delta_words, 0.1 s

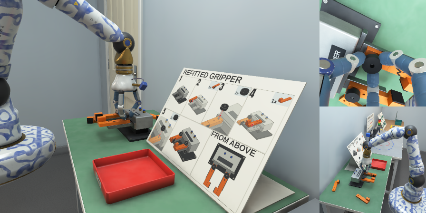R -123 221 747, 0 100 0, -92 0 -39, 21, tips 0 -20 146, 16 9 145, -15 9 145. Base. Camera 1165, 1 24 97, 100 -2 0

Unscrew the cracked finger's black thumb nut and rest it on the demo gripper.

R up 4 close 15t500511495i490491494m509494495 B500500500
